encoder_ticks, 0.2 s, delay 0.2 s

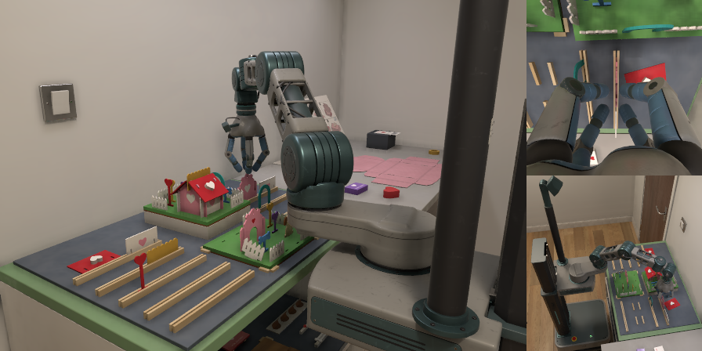R joints -8 46 46 57 0 78 7, 615 -283 132, -1 1 -100, 71 -71 -1, 28, tips 0 -23 157, 24 0 158, 0 24 158, -24 0 158. Torso joints 595. Base. Camera -152 761 470, 54 -80 -27, -83 -56 0
1954,2576,2567,2701,2048,2931,2127,28,0,-23,157,24,0,158,0,24,158,-24,0,158,595,0,0,2048

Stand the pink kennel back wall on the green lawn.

1920,2620,2613,2704,2042,2874,2122,28,0,-23,157,24,0,158,0,24,158,-24,0,158,596,0,0,2048
